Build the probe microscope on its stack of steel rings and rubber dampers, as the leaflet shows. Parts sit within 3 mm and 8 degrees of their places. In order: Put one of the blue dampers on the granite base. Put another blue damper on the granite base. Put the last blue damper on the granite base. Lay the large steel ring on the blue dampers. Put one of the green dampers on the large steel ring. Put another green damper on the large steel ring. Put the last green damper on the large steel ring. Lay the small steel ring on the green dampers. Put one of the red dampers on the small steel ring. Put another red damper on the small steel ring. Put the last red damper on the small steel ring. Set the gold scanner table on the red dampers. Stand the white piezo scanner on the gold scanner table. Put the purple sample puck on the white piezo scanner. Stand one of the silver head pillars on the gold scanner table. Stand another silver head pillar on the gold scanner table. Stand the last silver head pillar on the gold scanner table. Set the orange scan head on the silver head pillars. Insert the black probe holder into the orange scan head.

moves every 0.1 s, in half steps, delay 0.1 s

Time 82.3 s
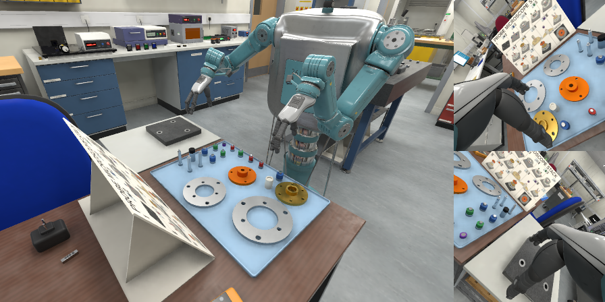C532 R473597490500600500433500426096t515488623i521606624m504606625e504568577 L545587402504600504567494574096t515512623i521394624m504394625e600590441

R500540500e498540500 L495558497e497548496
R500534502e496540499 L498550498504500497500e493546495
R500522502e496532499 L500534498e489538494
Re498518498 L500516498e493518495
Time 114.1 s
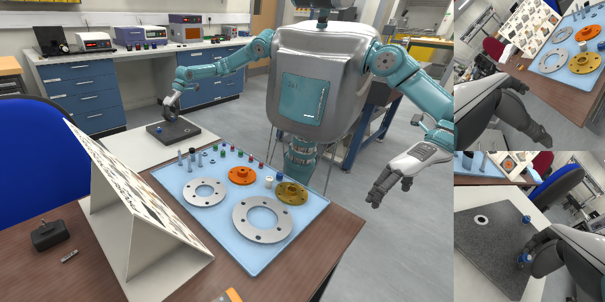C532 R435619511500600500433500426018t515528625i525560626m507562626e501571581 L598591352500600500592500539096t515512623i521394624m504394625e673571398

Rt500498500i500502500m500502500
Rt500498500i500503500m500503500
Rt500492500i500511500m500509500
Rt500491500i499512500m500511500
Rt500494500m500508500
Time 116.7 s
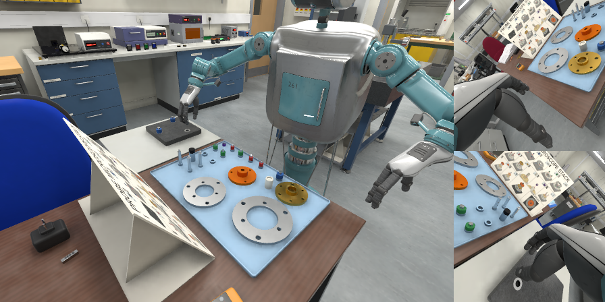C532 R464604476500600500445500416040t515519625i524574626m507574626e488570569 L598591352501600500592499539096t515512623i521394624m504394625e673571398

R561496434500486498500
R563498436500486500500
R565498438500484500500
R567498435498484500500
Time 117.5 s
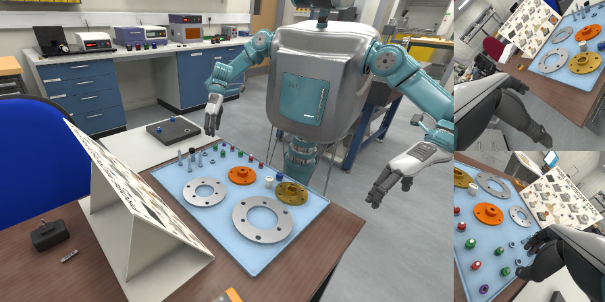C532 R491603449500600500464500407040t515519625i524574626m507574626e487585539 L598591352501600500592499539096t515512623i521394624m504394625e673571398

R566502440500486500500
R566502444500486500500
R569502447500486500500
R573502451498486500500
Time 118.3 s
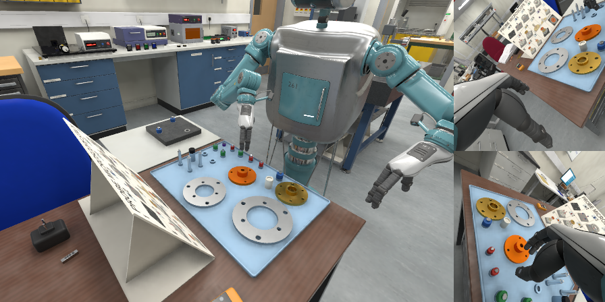C532 R520604427500600501483501401040t515519625i524574626m507574626e497591510 L598591352501600500592499539096t515512623i521394624m504394625e673571398

R567502460498488498500
R565506460500488500500e517488453
R561508461500490500500e507480454
R557506463500490500500
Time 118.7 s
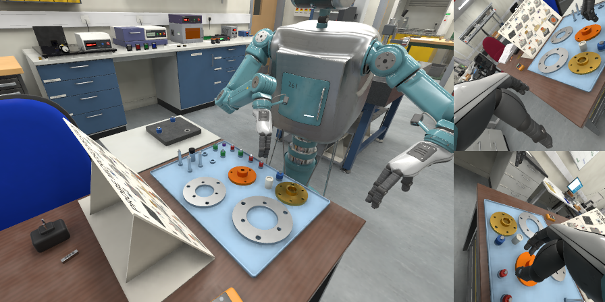C532 R534605418500600501492501400040t515519625i524574626m507574626e502591499 L598591352501600500592499539096t515512623i521394624m504394625e673571398

R554508466500492498500
R548516467
R540524472
R531532477498500500500
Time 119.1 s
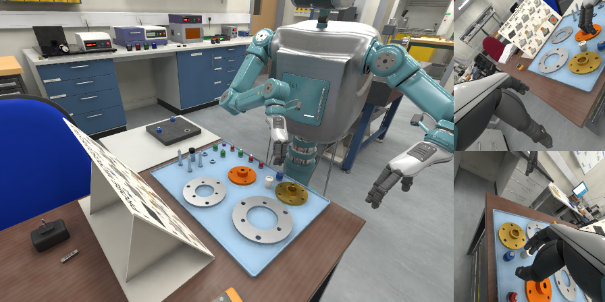C532 R545608411500600501496501400040t515519625i524574626m507574626e507589491 L598591352501600500592499539096t515512623i521394624m504394625e673571398

R520538487
R509542495
R502532500
R498516500
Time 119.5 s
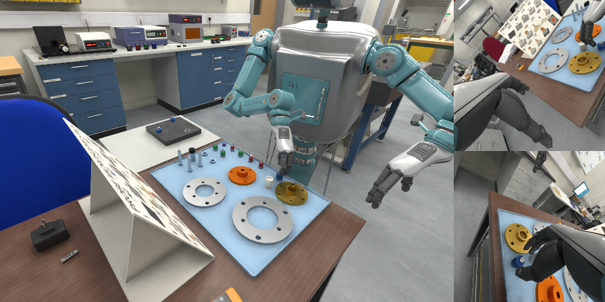C532 R549616409500600500496500400040t515519625i524574626m507574626e512591490 L598591352501600500592499539096t515512623i521394624m504394625e673571398

hold
hold
hold
R500506498
R499514496
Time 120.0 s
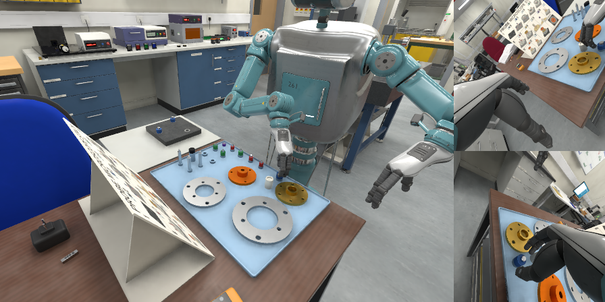C532 R548617409500600500496500400040t515519625i524574626m507574626e512592491 L598591352500600500592500539096t515512623i521394624m504394625e673571398

R499520496
R500520498
R500518500
R500514500
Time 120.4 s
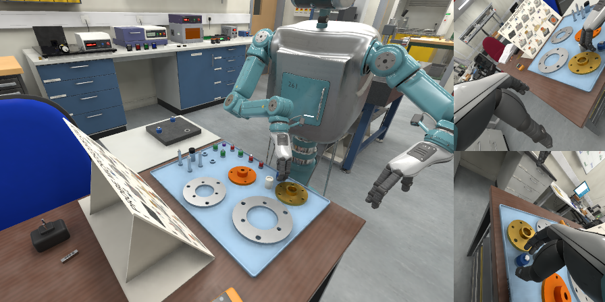C532 R548621408500600500496500400040t515519625i524574626m507574626e512592492 L598591352500600500592500539096t515512623i521394624m504394625e673571398

R500508500
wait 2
Rt500504500i500496500m500496500
Rt500507500i500493500m500494500
hold
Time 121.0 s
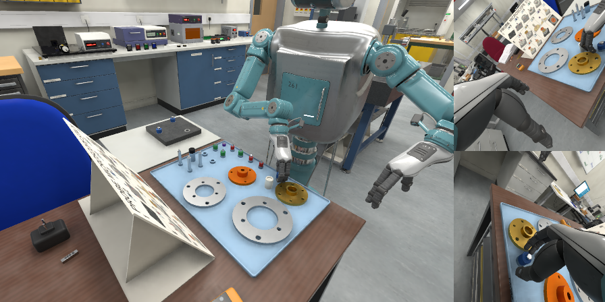C532 R548622408500600500496500400039t515520625i524574626m507573626e513593493 L598591352500600500592500539096t515512623i521394624m504394625e673571398

Rt500505500i500493500m500494500
Rt500505500i500493500m500494500
Rt500505500i500493500m500494500
Rt500505500i500493500m500494500
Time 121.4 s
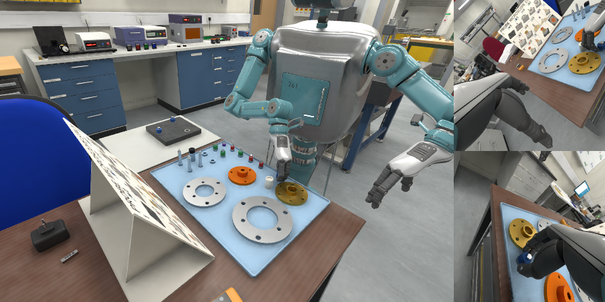C532 R548622408500600500496500400024t515527625i524565626m507566626e513593493 L598591352500600500592500539096t515512623i521394624m504394625e673571398

Rt500500499i500498499m500494499
Rt500504499i500496499m499498499
Rt501512497i499493498m499496498
Rt501519495i499491497m499494497
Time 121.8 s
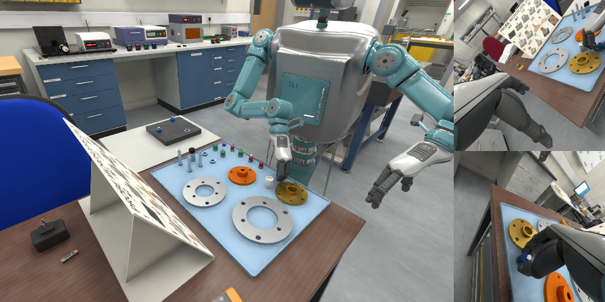C532 R548622408500600500496500400019t515527625i524562626m507561626e513593493 L598591352500600500592500539096t515512623i521394624m504394625e673571398

Rt501515496i499493498m500495498
Ri498491497m500494497
Rt502514496m500493497
hold
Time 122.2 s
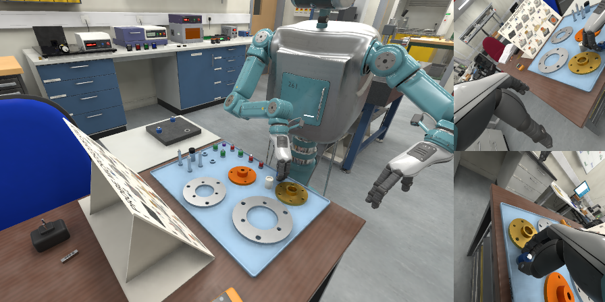C532 R548622408500600500496500400016t515530624i524561626m506561625e513593493 L598591352500600500592500539096t515512623i521394624m504394625e673571398

Rt502515496
hold
hold
R500482502
R500464502
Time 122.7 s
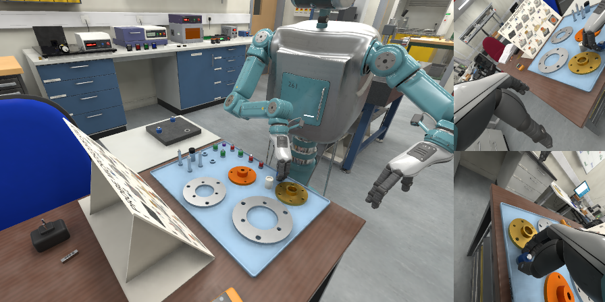C532 R548622408500600500496500400016t515530625i524561626m506561625e513593493 L598591352500600500592500539096t515512623i521394624m504394625e673571398

R498450500
R494448501
R481448505
R468454513
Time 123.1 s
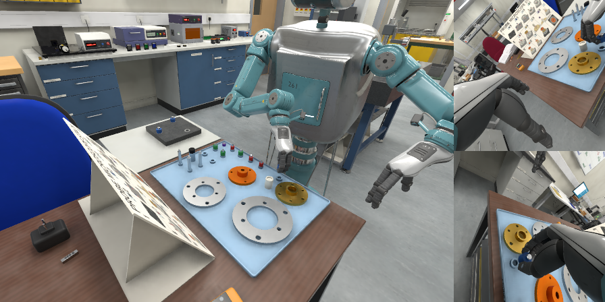C532 R548613408500600500496500400016t515530625i524561626m506561625e511591490 L598591352500600500592500539096t515512623i521394624m504394625e673571398

R453466521500502500500e462486514
R444478529500504500500
R437484536502508500500
R437488538502512500500
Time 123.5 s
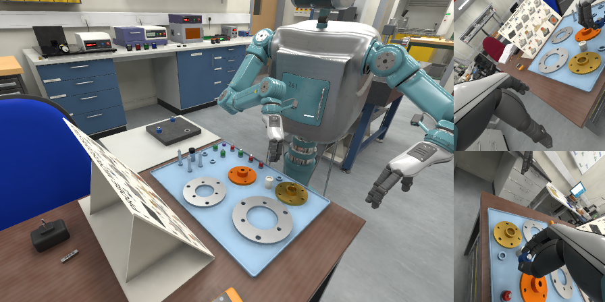C532 R539605412500600500494500400016t515530625i524561626m506561625e504588493 L598592352500600500592500539096t515512623i521394624m504394625e673571398

R436490542500514500500
R432494545500514500500
R428496549500514502500
R427498553502516502500
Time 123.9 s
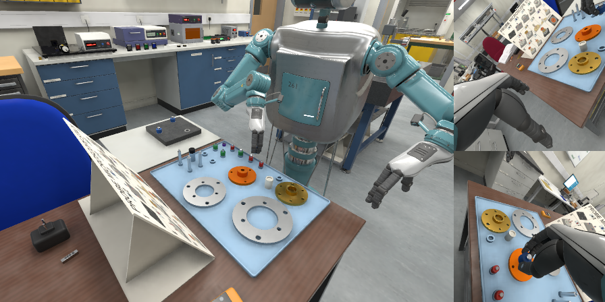C532 R525603421501600500485500401016t515530625i524561626m506561625e497588503 L598591352500600500592500539096t515512623i521394624m504394625e673571398

R430500559502516500500
R433502563500516500500
R433500563500514500500
R432498561502514500500
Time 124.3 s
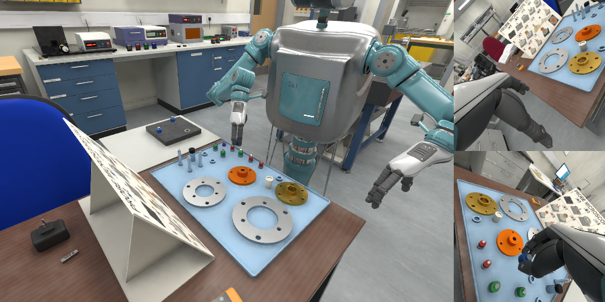C532 R510603433500600500474500403016t515530625i524561626m506561625e491588517 L598591352500600500592500539096t515512623i521394624m504394625e673571398

R432498559502516500500
R432498561500516500500e477476576
R432498561500516502500e480470580
R434498560500516502500
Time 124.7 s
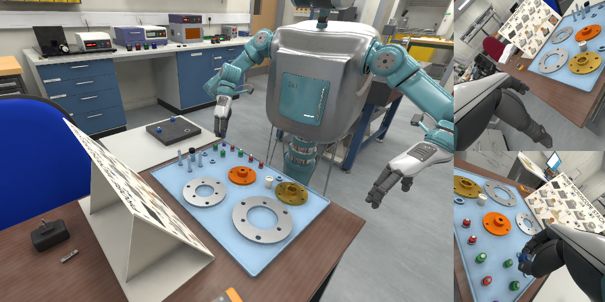C532 R496603446500600500464500407016t515530625i524561626m506561625e486585533 L598592352500600500592500539096t515512623i521394624m504394625e673572398

R434498560500514500500
R434502560502514500500
R436502558502514500500t502516495i498490497
R440504556500514500500t503517495
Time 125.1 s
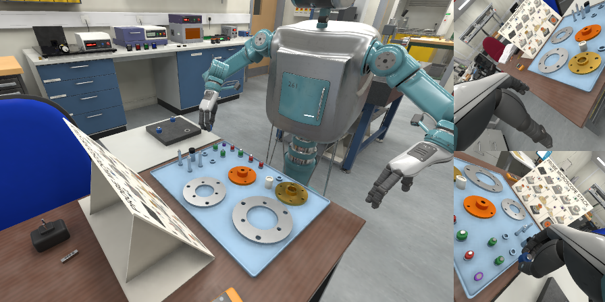C532 R482602459500600500454500411016t515530625i524561626m506561625e484577549 L598591352500600500592500539096t515512623i521394624m504394625e673571398

R444506557500514500500
R448508560500514502500
R455510561500514502500i498489496
R458510559500512500500t502518494
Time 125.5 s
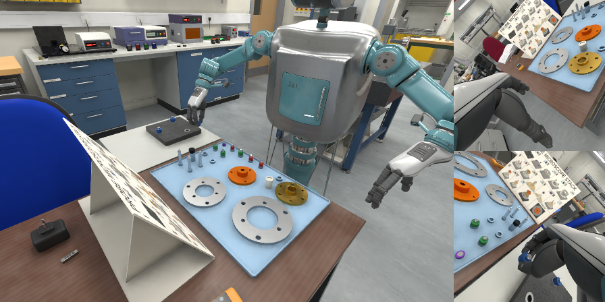C532 R470604471500600500445500416016t516530624i524561626m506561625e484568564 L598591352500600500592500539096t515512623i521394624m504394625e673571398

R460514555500510500500m500493497
R461518548
R467524539m500492497
R473530532t502519494
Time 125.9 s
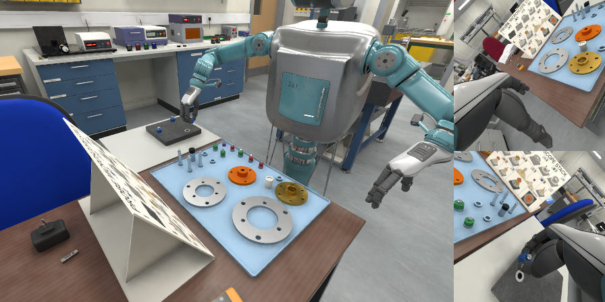C532 R462606483500600500440500420016t516530624i524561626m507561625e486555575 L598591352500600500592500539096t515512623i521394624m504394625e673571398

R478536526i498488496
R485536518m499492497
R491522509
hold
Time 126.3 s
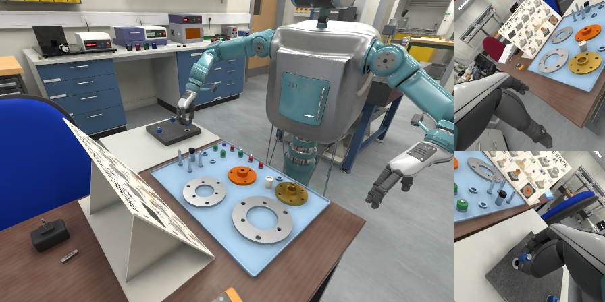C532 R457613488500600500440500420016t516530624i524561626m507561625e487552578 L598591352500600500592500539096t515512623i521394624m504394625e673571398

hold
hold
R502502500
R499504496
R499508494
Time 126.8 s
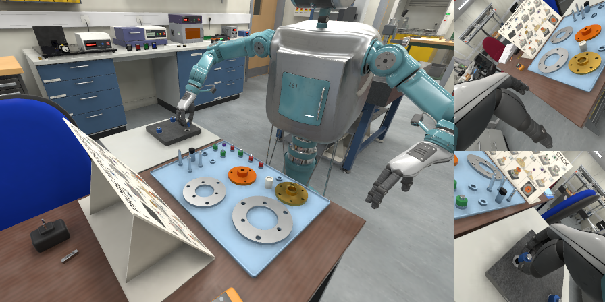C532 R456615489499600500440500420016t516530624i524561626m506561625e487552578 L598591352500600500592500539096t515512623i521394624m504394625e673571398

R499510496
R500508498
R500508500
R500506500
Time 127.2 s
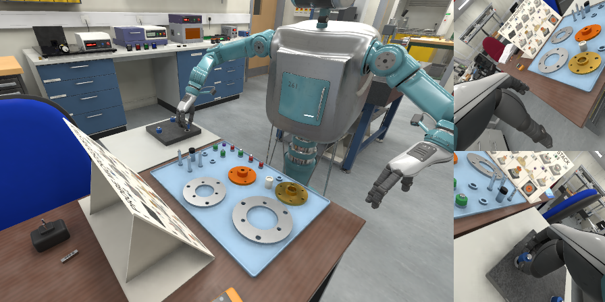C532 R456616488500600500440500420016t516530624i524561626m506561625e488555577 L598591352501600500592500539096t515512623i521394624m504394625e673571398

R500506500
R500506500
R500506500
R502506500
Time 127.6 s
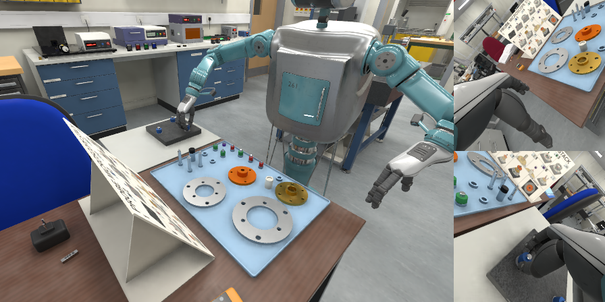C532 R456618488499600500440500420016t516530624i524561626m506561625e488556577 L598591352500600500592500539096t515512623i521394624m504394625e673571398

R500506500
R500508500
R500506500
R500506500
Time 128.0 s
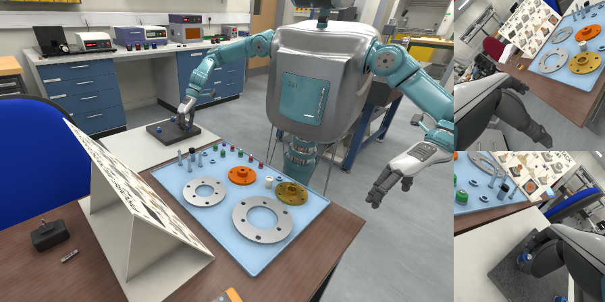C532 R456619488500600500440500420016t515530624i524560626m506561625e488557577 L598591352501600500592499539096t515512623i521394624m504394625e673571398

R500508500
hold
hold
R500500500
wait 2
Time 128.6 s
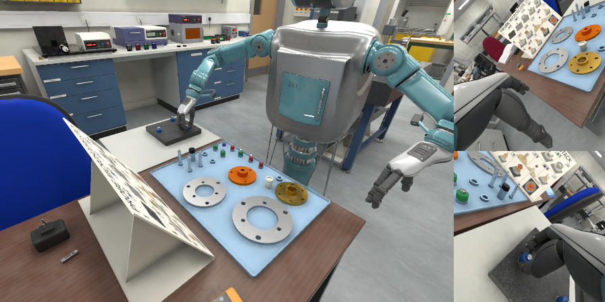C532 R456619488499600500440500420016t515530624i524560626m506561625e488558577 L598591352500600500592500539096t515512623i521394624m504394625e673571398

hold
R500500500
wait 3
Rt501514496i498492497m500495498
Rt500504499i499498499m500498499
Rt500499500i500501500m500501500
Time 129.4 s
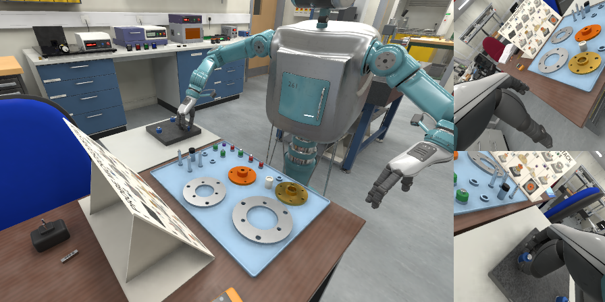C532 R456619488499600500440500420016t515530624i524560626m506561625e488558577 L598591352500600500592500539096t515512623i521394624m504394625e673571398

Rt500499500i500501500m500501500
Rt500498500i500502500m500502500
Rt500498500i500502500m500503500
Rt500494500i500508500m500507500
Rt500490500i500512500m500512500
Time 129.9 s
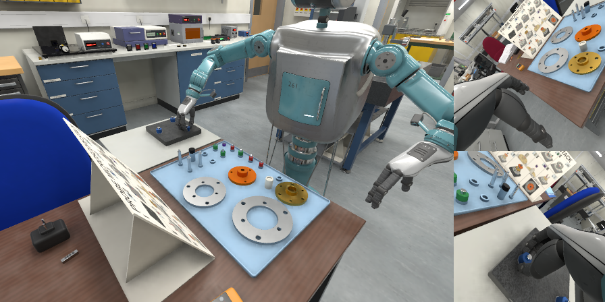C532 R456619488499600500440500420021t515527625i524563626m506563626e488558577 L598591352500600500592500539096t515512623i521394624m504394625e673571398

Rt500493500m500509500
Ri500505500
hold
hold
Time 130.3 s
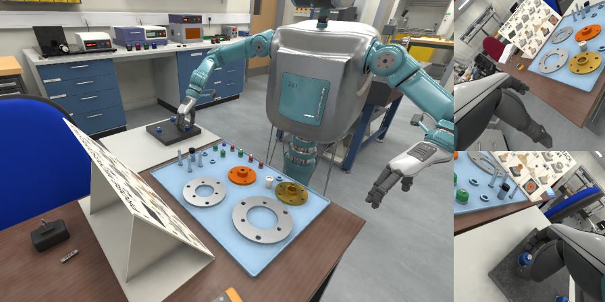C532 R456619488499600500440500420040t515519625i524574626m506574626e488558577 L598591352500600500592500539096t515512623i521394624m504394625e673571398

R500496500
R500484500
R500470500
R502460498
R506456489
